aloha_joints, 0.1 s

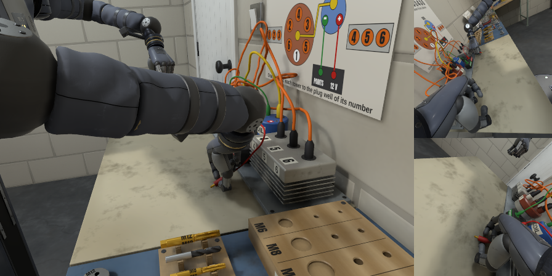R joints 53 50 -75 84 105 -58 -75, 492 -215 3, 1 0 -100, -4 100 0, 11, tips 17 29 106, 17 66 108, 6 43 74, -10 40 66, -21 39 59. L joints 90 76 -108 116 115 -49 -42, 393 242 142, -16 -6 -98, -34 94 0, 11, tips 17 -29 106, 18 -65 107, 7 -44 74, -10 -40 66, -22 -39 59. Torso joints 785. Base. Camera 372 -721 321, 18 91 -37, 98 -21 -6
[1.564, 1.325, -1.877, 2.033, 2.006, -0.848, -0.729, 0.11, 0.017, -0.029, 0.106, 0.018, -0.065, 0.107, 0.007, -0.044, 0.074, -0.010, -0.040, 0.066, -0.022, -0.039, 0.059, 0.919, 0.877, -1.306, 1.460, 1.837, -1.007, -1.308, 0.11, 0.017, 0.029, 0.106, 0.017, 0.066, 0.108, 0.006, 0.043, 0.074, -0.010, 0.040, 0.066, -0.021, 0.039, 0.059, 0.785, 0.000, 0.000, 0.000]

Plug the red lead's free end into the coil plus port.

[1.564, 1.325, -1.877, 2.032, 2.006, -0.848, -0.729, 0.11, 0.017, -0.029, 0.106, 0.017, -0.065, 0.107, 0.007, -0.044, 0.073, -0.010, -0.040, 0.066, -0.021, -0.039, 0.059, 0.918, 0.878, -1.306, 1.461, 1.836, -1.007, -1.307, 0.05, 0.017, 0.033, 0.106, 0.018, 0.061, 0.107, 0.006, 0.043, 0.074, -0.010, 0.040, 0.066, -0.021, 0.039, 0.059, 0.785, 0.000, 0.000, 0.000]
